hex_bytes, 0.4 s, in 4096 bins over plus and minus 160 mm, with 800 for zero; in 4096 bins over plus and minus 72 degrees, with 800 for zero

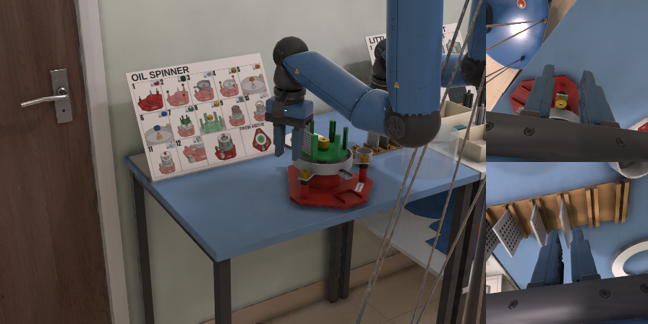R 379 662 1710, -7 99 13, -87 0 -49, 15. L 98 566 1290, 0 100 0, -86 0 51, 32. Base. Camera 749, 0 42 91, 100 1 0

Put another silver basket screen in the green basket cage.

83D80F943800800800D7B800800800800800800A9E800800800
